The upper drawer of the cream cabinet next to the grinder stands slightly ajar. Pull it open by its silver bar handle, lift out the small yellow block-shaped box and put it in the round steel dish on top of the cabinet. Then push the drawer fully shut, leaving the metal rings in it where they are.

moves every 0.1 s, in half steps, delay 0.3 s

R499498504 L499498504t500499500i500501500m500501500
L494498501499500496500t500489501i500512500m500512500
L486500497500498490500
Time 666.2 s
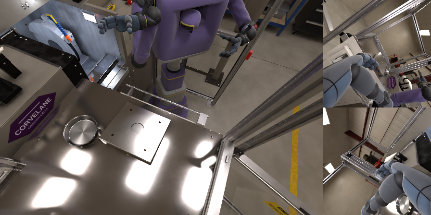C561 R463590371484482403401504515082t517489604i526592607m507592607e473670415 L582638413401485496501467594083t517511604i526408607m507408607e652669500

L477502493500496482500t500485501i500511500m500511500
L465506489497496473500t500494500i500511500m500511500
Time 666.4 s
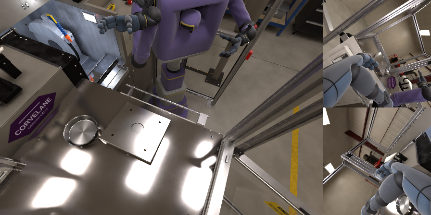C561 R463590372484482403401504515082t517489604i526592607m507592607e473670415 L581638413401488496500467594076t517506605i526414607m507414607e652669500

L458508485497494467500t500494500i500505500m500505500
L456508483497492463500t500496500i500505500m500505500
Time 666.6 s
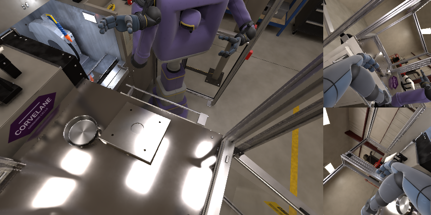C561 R463590372484482403401504515082t517489604i526592607m507592607e473670415 L580639412400493495497467594065t517500605i526419607m507419607e652668498

L455508483497492463500t500494500m500501500
L455510483497492463500t500487499i500507499m500503499
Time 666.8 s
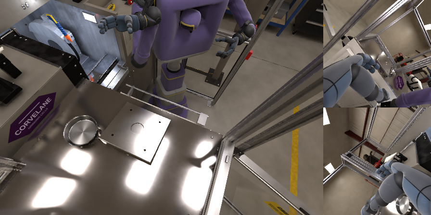C561 R463590372484482403401504515082t517489604i526592607m507592607e473670415 L575640410400505493492469595056t517496606i526425607m507425607e652666493

L455514483495492462500t500495500i500504500m500502500
L455518483493494462500t500502500i500501500m500501500
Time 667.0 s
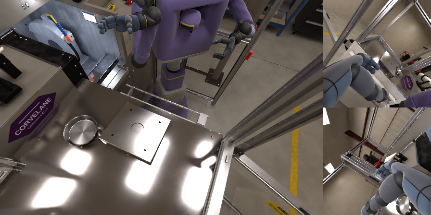C561 R463590371484482403401504515082t517489604i526592607m507592607e473670415 L571642408402518490485472595052t517493606i526426607m507426607e650665487

L457524481493494462500i500499500m500499500
L459534482491494462500
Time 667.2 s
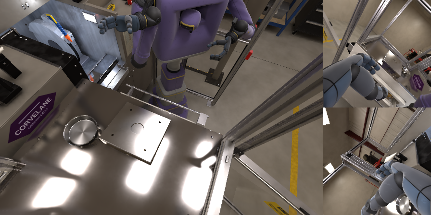C561 R463590371484483403401504515082t517489604i526592607m507592607e473670415 L566644405406531487479476595043t517487605i526428606m507428606e647664481

L463546480487496463500
L469558480484500466500
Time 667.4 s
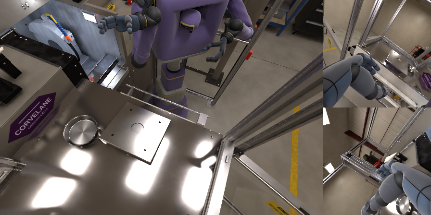C561 R463590371484483403401505515082t517489604i526592607m507592607e473670415 L561647403412544484474482595047t517490606i526428607m507428607e643663475

L476574479482502468500
L482590478477504471500
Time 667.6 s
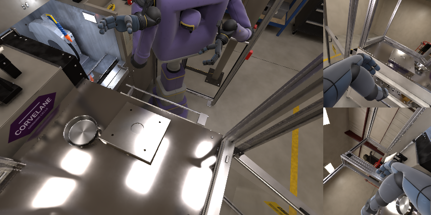C561 R463590371484483403401505515082t517489604i526592607m507592607e473670415 L557652401419555480470490595049t517492605i526427606m507427606e639663471

L486598479475506473500e484528519
L490602480473506472500e483528521
